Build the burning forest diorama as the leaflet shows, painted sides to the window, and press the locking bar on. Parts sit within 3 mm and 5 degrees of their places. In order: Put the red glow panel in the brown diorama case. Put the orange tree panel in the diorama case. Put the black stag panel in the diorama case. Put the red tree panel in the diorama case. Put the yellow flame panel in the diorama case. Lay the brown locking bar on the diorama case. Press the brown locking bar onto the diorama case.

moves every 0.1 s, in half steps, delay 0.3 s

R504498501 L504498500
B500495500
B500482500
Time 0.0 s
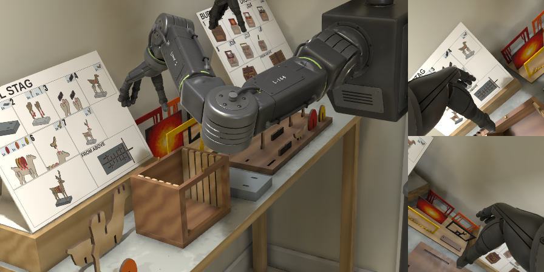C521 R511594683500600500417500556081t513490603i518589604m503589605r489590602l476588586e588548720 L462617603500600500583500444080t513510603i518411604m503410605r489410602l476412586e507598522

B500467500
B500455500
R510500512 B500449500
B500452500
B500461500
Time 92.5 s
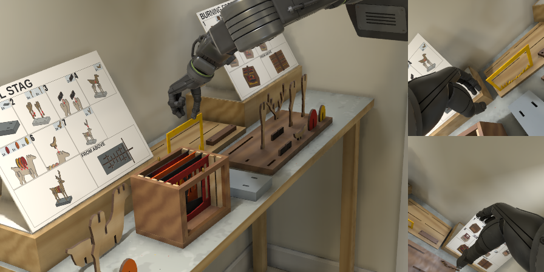C521 R527556707500600500417500556081t513490603i518589604m503589605r489590602l476588586e604511745 L483634634500600500585500448023t513478604i520442605m506442605r492466555l482468550e518562553

L496526575
L495534554
L495542537
L494542523
L493536512
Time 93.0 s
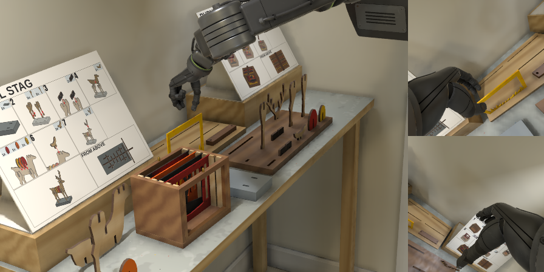C521 R527557708500600500417500556081t513490603i518589604m503589605r489590602l476588586e604511745 L482639657500600500585499448025t513479604i520441605m506441605r492466555l482468550e508571573

L495524507
hold
hold
hold
hold
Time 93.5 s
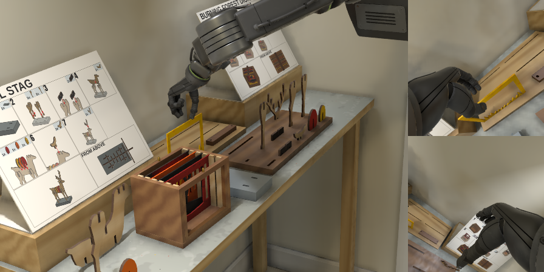C521 R527557708500600500417500556081t513490603i518589604m503589605r489590602l476588586e604511745 L480646662500600500585500448025t513480604i520441605m506441605r492466555l482468550e507575579

L503508499
L501518498
L500526500
L500528500
L502522501
L502514501
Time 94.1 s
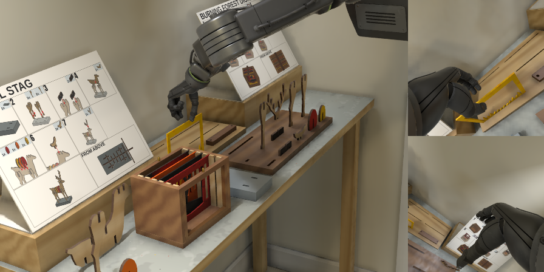C521 R527557708500600500417500556081t513490603i518589604m503589605r489590602l476588586e604511745 L480648663500600500585500448025t513480604i520441605m506441605r492466555l482468550e508576580

hold
L503502499
L503500499
hold
hold
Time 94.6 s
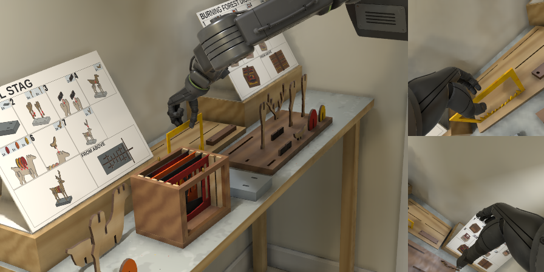C521 R527557708500600500417500556081t513490603i518589604m503589605r489590602l476588586e604511745 L480652663500600500585500448025t513480604i520441605m506441605r492466555l482468550e508578581

Lt500496500i500504500m500505500
hold
Li500504500m500505500
Lt500497500i500504500m500505500
Lt500497500i500504500m500505500
Li500504500m500505500
Lt500497500i500504500m500505500
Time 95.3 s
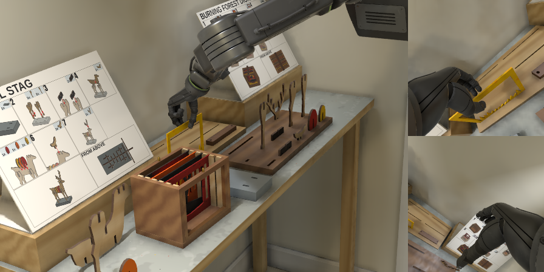C521 R527557708500600500417500556081t513490603i518589604m503589605r489590602l476588586e604511745 L480653663500600500585500448018t513476604i520445605m506446605r492466555l482468550e508579581

Lt500497500i500504500m500505500
Lt500497500i500505500m500506500
Lt500497500i500505500
Lt500497501i500505500
Lt500499500i500502500
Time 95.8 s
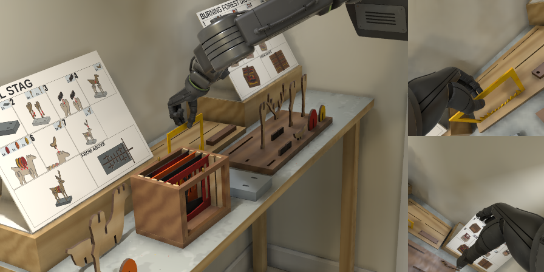C521 R527557708500600500417500556081t513490603i518589604m503589605r489590602l476588586e604511745 L480653663500600500585500448007t513472604i520451605m506454605r492466555l482468550e508579581

Lt501487495i499505497m499507496r500500499l501499499
Lt503475488i497510494m498513492r500500497l501500498
Lt504469482i496514492m498517489l501500498
Ll500500498
Li497514493m498517489r500500498l500500498
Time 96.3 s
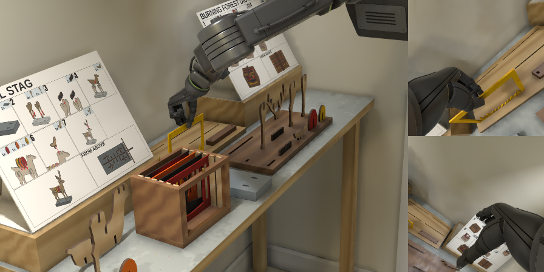C521 R527557708500600500417500556081t513490603i518589604m503589605r489590602l476588586e604511745 L480653663500600500585500448000t513470604i520457605m506457606r492466555l482467550e508579581

Lr500500498
Lm498517489r500500498l501500498
hold
Lr500500498l500499498
hold
